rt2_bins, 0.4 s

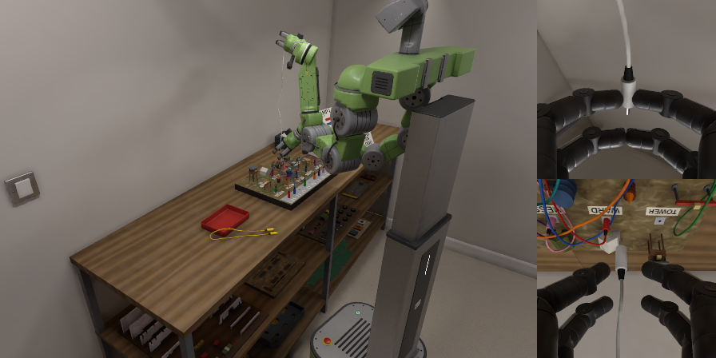R 604 0 193, 64 12 -76, -21 98 -2, 28, tips 18 -22 147, 18 22 147, -18 22 147, -18 -22 147. L 600 -35 705, 86 -50 9, 44 83 34, 6, tips 19 12 131, 18 -11 130, -18 -7 129, -18 7 128. Base. Camera -562 1172 921, 65 -61 -47, -69 -73 0

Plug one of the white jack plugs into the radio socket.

0 129 129 128 128 128 128 198 128 128 128 128 128 128 128 128 128 128 128 128 128 128 128 128 128 128 255 128 128 127 129 127 127 128 128 128 128 128 128 128 128 128
